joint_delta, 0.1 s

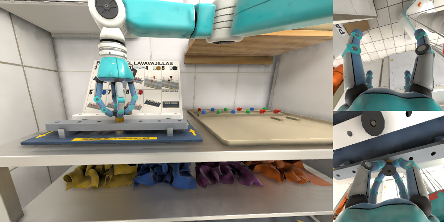R joints 101 45 -81 97 104 -85 -106, 461 -109 72, 0 0 -100, -100 4 0, 24, tips 0 -18 123, 19 0 123, 0 20 124, -19 0 123. L joints 82 101 -55 136 -63 93 -32, 296 340 127, -1 0 -100, 0 -100 0, 126, tips 0 73 123, 73 0 123, 0 -73 123, -73 0 123. Torso joints 366. Base. Head -34 12. Camera 155 -53 131, 81 -55 -20, -56 -83 0

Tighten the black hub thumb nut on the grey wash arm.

R508502490503504510770485t500513493i484500492m500482491r516500493 L500501500500500500499500 B500500500
